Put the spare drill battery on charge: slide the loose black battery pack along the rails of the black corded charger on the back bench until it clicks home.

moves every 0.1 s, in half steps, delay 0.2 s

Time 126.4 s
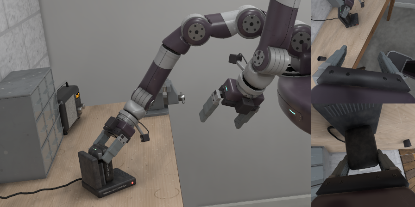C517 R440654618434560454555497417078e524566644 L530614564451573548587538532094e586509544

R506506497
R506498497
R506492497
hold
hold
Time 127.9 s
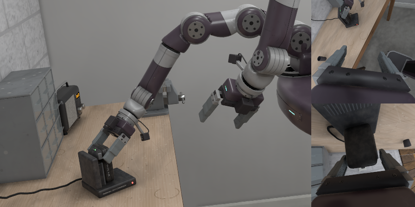C517 R440653618435561455555497417094e525565644 L529614564451573548587538532094e586509544

R530476518
R544464527
R554460532
R565460534
R575460533
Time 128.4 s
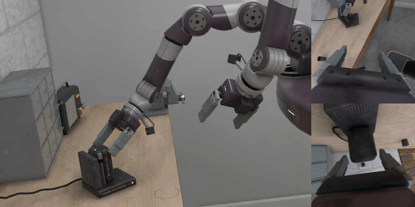C517 R448647623434560455555498416094e529554647 L529614564451573548587537532094e586509544

R579462533
R563472524
R542482515
R519492508
R506498501
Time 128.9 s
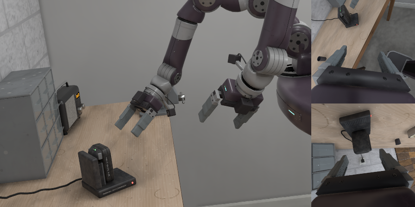C517 R465637631434560455554498416094e539541652 L530614564451573548587538532094e586509544

hold
hold
hold
hold
hold
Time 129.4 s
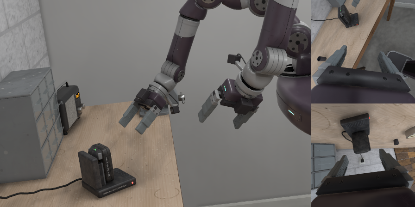C517 R466637631434561455555497416094e539541652 L529614564451573548587537532094e586509544

hold
hold
hold
hold
hold
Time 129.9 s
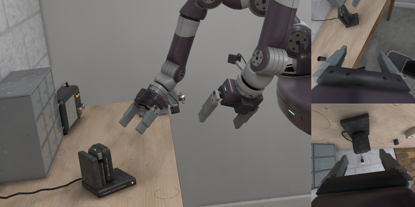C517 R466637631434561455555497416094e539541652 L529614564451573548587537532094e586509544

hold
hold
hold
hold
hold
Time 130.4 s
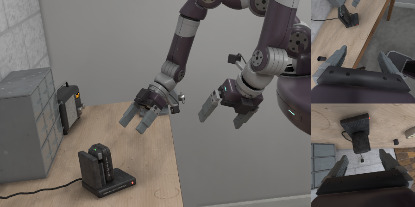C517 R466637631434561455555497416094e539541652 L529614564451573548587538532094e586509544

done
